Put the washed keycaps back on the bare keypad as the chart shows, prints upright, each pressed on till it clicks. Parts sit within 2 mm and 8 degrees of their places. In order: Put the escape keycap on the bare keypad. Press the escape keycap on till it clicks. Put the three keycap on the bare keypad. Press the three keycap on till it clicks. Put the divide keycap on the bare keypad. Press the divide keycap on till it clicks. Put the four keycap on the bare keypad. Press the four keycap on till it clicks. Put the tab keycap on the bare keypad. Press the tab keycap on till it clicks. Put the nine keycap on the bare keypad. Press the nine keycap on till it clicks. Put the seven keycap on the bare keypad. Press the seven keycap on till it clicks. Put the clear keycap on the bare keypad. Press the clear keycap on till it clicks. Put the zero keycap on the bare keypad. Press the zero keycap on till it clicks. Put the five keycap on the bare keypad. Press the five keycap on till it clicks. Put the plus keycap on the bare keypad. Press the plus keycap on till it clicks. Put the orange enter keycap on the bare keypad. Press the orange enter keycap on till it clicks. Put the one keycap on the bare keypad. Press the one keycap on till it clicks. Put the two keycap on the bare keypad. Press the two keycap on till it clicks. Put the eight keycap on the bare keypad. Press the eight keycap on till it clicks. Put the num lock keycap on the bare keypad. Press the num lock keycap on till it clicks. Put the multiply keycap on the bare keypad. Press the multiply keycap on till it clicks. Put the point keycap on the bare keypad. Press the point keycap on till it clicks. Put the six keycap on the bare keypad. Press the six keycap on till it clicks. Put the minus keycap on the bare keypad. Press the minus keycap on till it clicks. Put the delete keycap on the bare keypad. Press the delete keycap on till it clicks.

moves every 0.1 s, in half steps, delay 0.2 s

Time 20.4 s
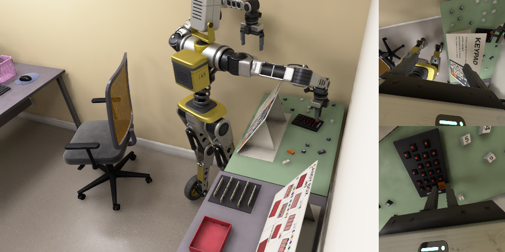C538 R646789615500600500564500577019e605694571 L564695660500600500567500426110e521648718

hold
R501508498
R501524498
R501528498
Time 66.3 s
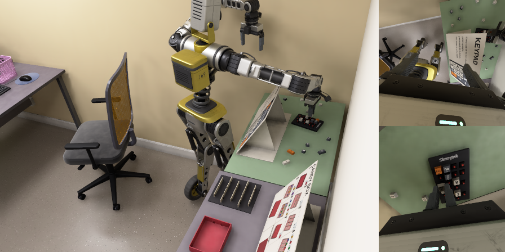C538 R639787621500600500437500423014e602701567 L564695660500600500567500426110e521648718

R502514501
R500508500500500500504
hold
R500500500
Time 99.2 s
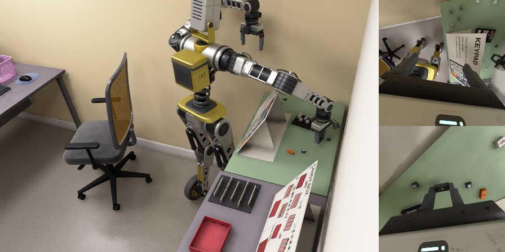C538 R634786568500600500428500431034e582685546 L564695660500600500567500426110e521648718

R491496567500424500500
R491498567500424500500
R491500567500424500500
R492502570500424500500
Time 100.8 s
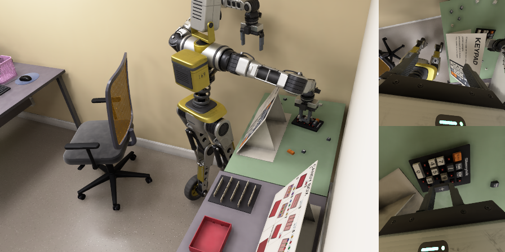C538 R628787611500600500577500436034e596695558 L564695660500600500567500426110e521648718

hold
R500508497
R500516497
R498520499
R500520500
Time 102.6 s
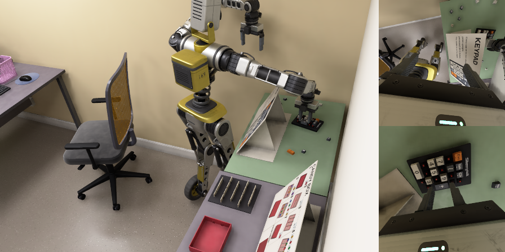C538 R628788611500600500577500436038e596696559 L564695660500600500567500426110e521648718

hold
R500504500
R500516500
R500528500
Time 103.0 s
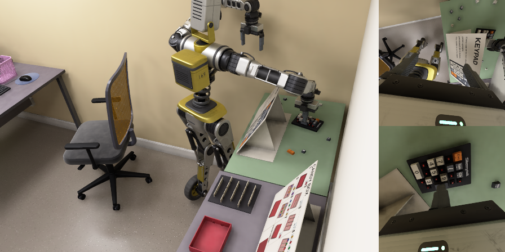C538 R628788611500600500577500436000e596696559 L564695660500600500567500426110e521648718

R500524500
hold
hold
hold
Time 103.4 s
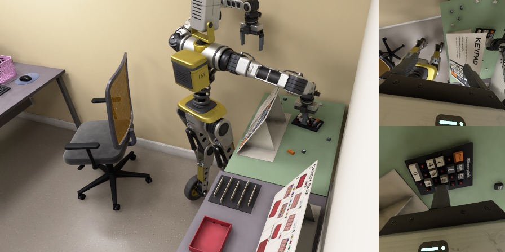C538 R628791611500600500577500436000e597697560 L564695660500600500567500426110e521648718

R496490492500506500530
R490468483500518500500
R478462462500540500500
R465476443500558500500
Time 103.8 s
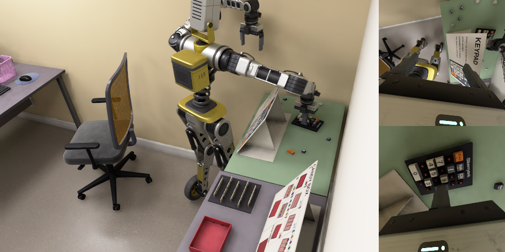C538 R628790611500600500576500435000e597696559 L564696660500600500567500426110e521648718

R458488431500570500500e449466454 Le500502500
R456494427500574500500
R456496427500576500500
R454498423500576500500
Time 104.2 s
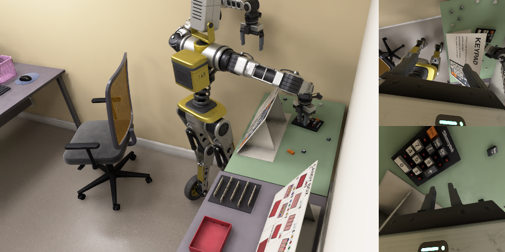C538 R621785600500600500546500411030e588689551 L564695660500600500567500426110e521648718

R455502426500576500500e446468472
R455506426502576501500e445472473
R456508427502576501500e449474478
R456510427499576502500e451478482
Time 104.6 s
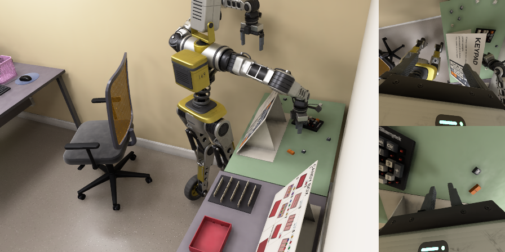C538 R612784584501600500491500400030e576681543 L564695660500600500567500426110e521648718

R457512430499572502500e458480487
R462512436500564500500e461486489
R472510450500548500500e473488493
R480508469500532500500
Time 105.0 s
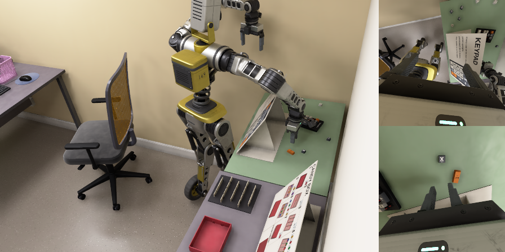C538 R603786571500600500445500416030e566677539 L564696660500600500567500426110e521648718

R490504486500516500500
hold
hold
hold
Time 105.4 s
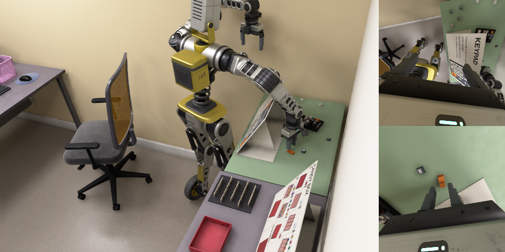C538 R598788561500600500422500438030e562675538 L564695660500600500567500426110e521648718

hold
hold
R502500501
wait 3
R501518498500502500500
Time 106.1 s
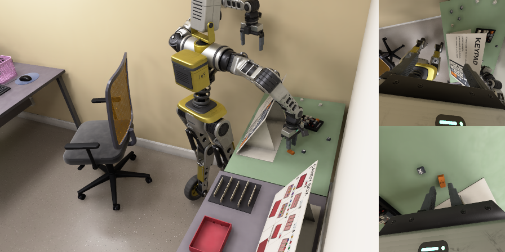C538 R598788561500600500421500438030e562675538 L564695660500600500567500426110e521648718

R502536497
R502538497
R501526498
R500514500
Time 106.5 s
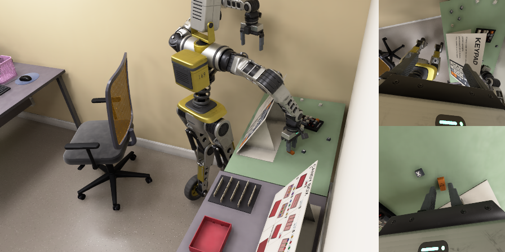C538 R598793561500600501421500439030e565677539 L564695660500600500567500426110e521648718

R500508500
hold
hold
hold
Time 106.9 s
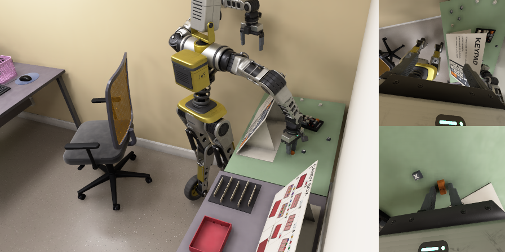C538 R598796561500600500421500439030e568679540 L564695660500600500567500426110e521648718

R500500500500502500482
hold
hold
hold
R499484502
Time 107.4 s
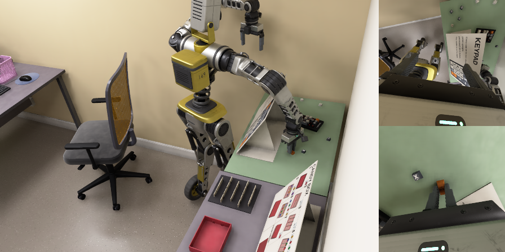C538 R598796561500600500420500440015e568679540 L564695660500600500567500426110e521648718

R499454502e463478491
R498448499e460476491
R498472499e476486495
R500494500
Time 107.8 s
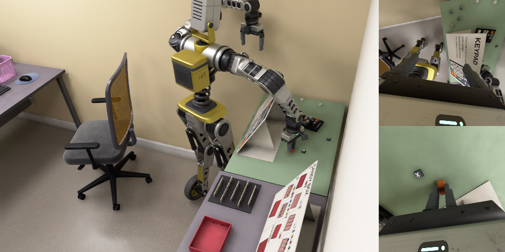C538 R598792561500600500420500440015e565677539 L564695660500600500567500426110e521648718

hold
hold
R503498510500514500500
R509496521500532500500
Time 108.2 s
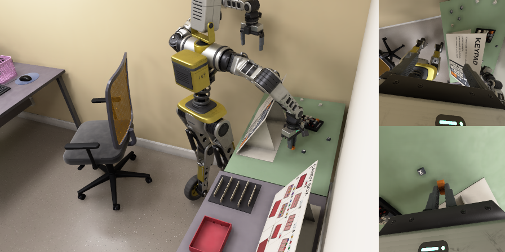C538 R598788561500600501420500439015e562675538 L564695660500600500567500426110e521648718

R516494536499552502500
R518492547499568502500e514520500
R519492553500578500500e514524500
R522492555500582500500e522522503
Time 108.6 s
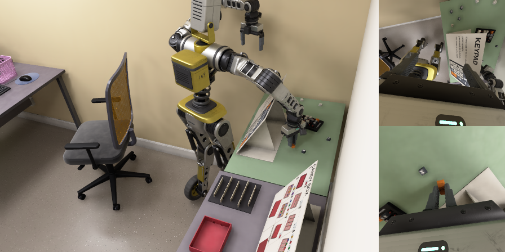C538 R600787565500600500409500458015e564676539 L564695660500600500567500426110e521648718

R522492555500582500500e525522506
R524494556498582499500e529526508
R522494555498584499500
R522494555500584500500
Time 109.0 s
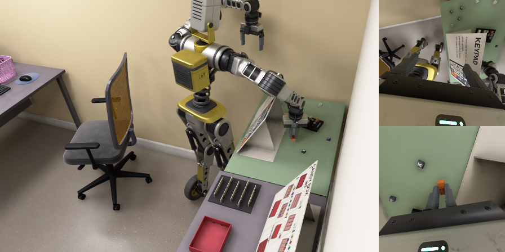C538 R604786575499600500400499508015e568681539 L564695660500600500567500426110e521648718

R522496555501584498500
R522500555501584498500
R522502555500584500500
R522502555500584500500
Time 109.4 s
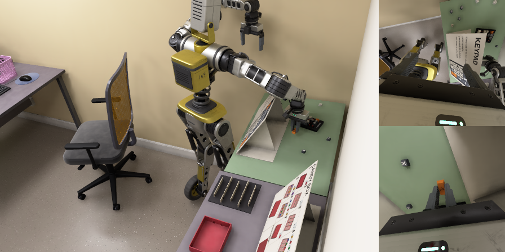C538 R609784588500600500428500569015e575686542 L564695660500600500567500426110e521648718

R522502555500584500500
R522504555500584500500
R521506557500584500500
R522506555500582500500
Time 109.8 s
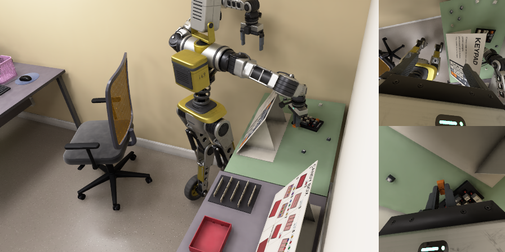C538 R613785599500600500473500596015e585690548 L564695660500600500567500426110e521648718

R520506551500578500500
R516506546500570500500
R513504536500554500500
R510502524500536500500
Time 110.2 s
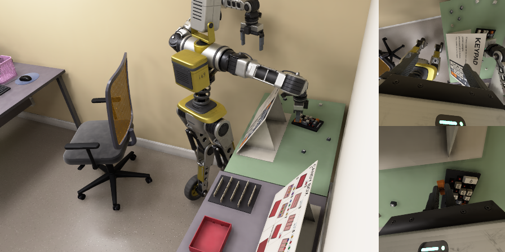C538 R619786612500600500539500592015e594693556 L564695660500600500567500426110e521648718

R505502511500520500500
hold
hold
hold
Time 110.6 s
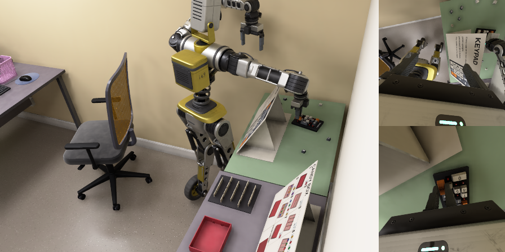C538 R621787617500600500564500576015e597695560 L564695660500600500567500426110e521648718

hold
R500508500
R500514500
R500516500e509500509
R501514498e507496507
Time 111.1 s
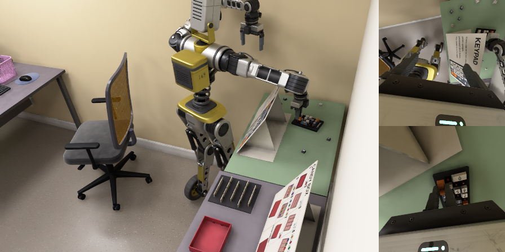C538 R621787617500600500565500576015e598695560 L564695660500600500567500426110e521648718

R503508500
R500506500500500500504
hold
hold
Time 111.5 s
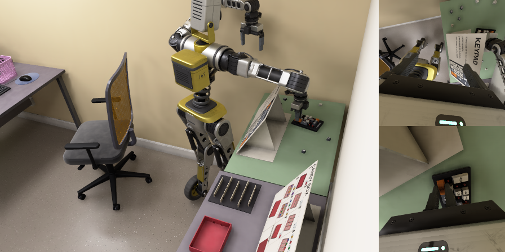C538 R621790617500600500565500576015e599695562 L564695660500600500567500426110e521648718

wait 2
R500492500
R500486500
R500488500
hold
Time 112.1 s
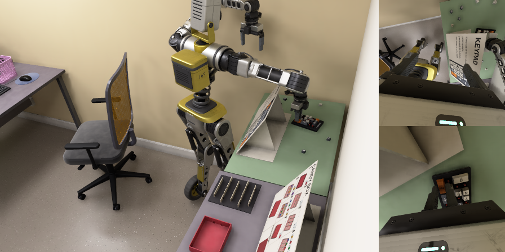C538 R621790617500600500565500576019e599695561 L564695660500600500567500426110e521648718

hold
hold
R500500500500500500481
hold
hold
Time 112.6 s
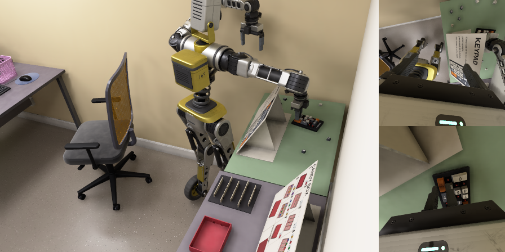C538 R621788617500600500565500576019e598695561 L564695660500600500567500426110e521648718

hold
R500510500
R500524500
R500528500
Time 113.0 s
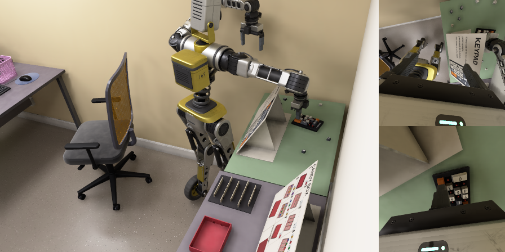C538 R621788617500600500565500576000e598695561 L564695660500600500567500426110e521648718

hold
hold
R500514497
hold
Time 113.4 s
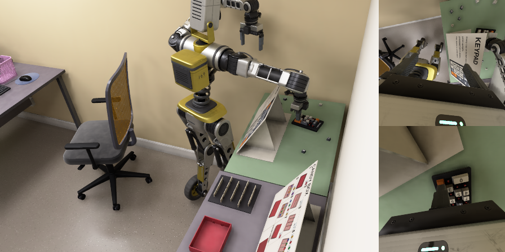C538 R621791617500600500565500576000e599696562 L564695660500600500567500426110e521648718

R500500503500502500530
R504476512500506503500
R512462535502518504500
R520466566505532503500
R527482590507544505500
